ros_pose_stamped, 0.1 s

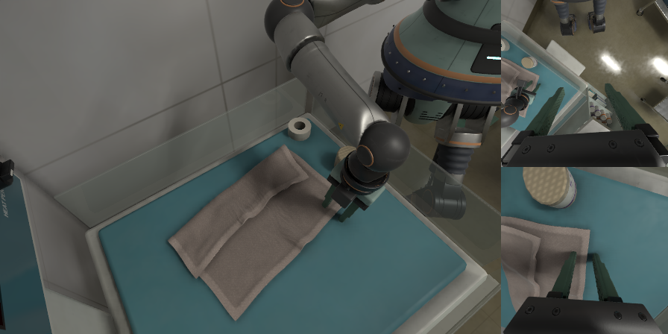R 485 -291 16, -8 -12 -99, 55 82 -15, 31. L 410 -8 305, 0 0 -100, 0 100 0, 80. Camera 791 -361 573, -55 -18 -81, -21 97 -7
right_pose: {position: {x: 0.4855, y: -0.2908, z: 0.0158}, orientation: {x: -0.288, y: -0.955, z: 0.070, w: 0.019}}
right_gripper: {position: 0.0314}
left_pose: {position: {x: 0.4098, y: -0.0080, z: 0.3046}, orientation: {x: -0.001, y: 1.000, z: 0.000, w: 0.000}}
left_gripper: {position: 0.0800}

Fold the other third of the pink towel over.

right_pose: {position: {x: 0.4848, y: -0.2913, z: 0.0108}, orientation: {x: -0.284, y: -0.956, z: 0.075, w: 0.022}}
right_gripper: {position: 0.0256}
left_pose: {position: {x: 0.4108, y: -0.0082, z: 0.3040}, orientation: {x: -0.001, y: 1.000, z: 0.000, w: 0.000}}
